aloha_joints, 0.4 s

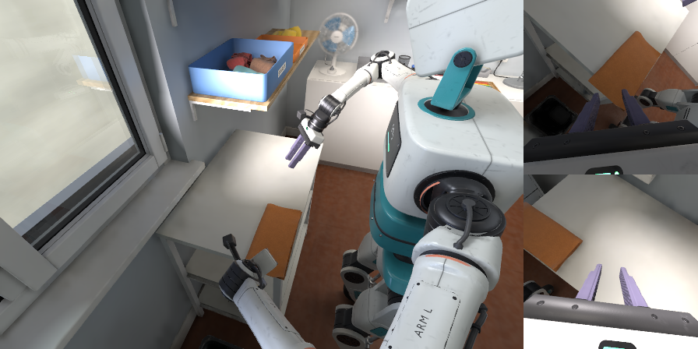R joints 89 71 -107 132 -123 54 42, 432 -216 900, 43 24 -87, 48 -88 0, 40. L joints 77 73 -102 109 -69 47 -16, 406 226 850, 8 -57 -82, -62 -67 41, 50. Torso joints 379. Base. Camera 254 578 1545, 27 -70 -66, -94 -34 -2
[1.348, 1.268, -1.777, 1.898, -1.203, 0.817, -0.287, 0.39, 1.548, 1.242, -1.859, 2.310, -2.139, 0.935, 0.741, 0.32, 0.379, 0.000, 0.000, 0.000]

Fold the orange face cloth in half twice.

[1.210, 1.323, -1.734, 1.778, -0.853, 0.791, -0.504, 0.45, 1.548, 1.241, -1.859, 2.310, -2.140, 0.936, 0.742, 0.32, 0.379, 0.000, 0.000, 0.000]
